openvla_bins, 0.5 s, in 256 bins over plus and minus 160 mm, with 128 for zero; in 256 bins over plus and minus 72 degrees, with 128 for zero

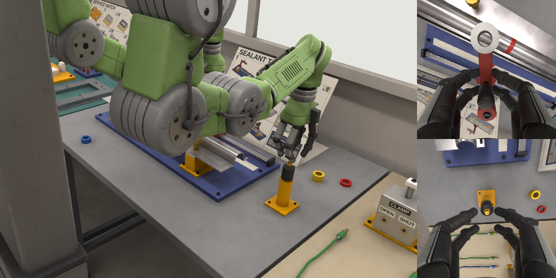R 214 32 1020, -5 87 49, 76 -28 59, 28, tips 18 -22 147, 18 22 147, -18 22 147, -18 -22 147. L -1 -130 1268, -5 87 48, -92 -23 32, 15, tips 19 14 146, 18 -17 147, -18 -16 146, -18 16 146. Base. Camera 693, 5 -87 -49

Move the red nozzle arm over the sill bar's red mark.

128 128 128 128 128 128 57 128 128 128 128 128 128 128 128 128 128 128 128 113 123 136 126 156 144 1 128 128 128 128 128 128 128 128 128 128 128 128 128 128 128
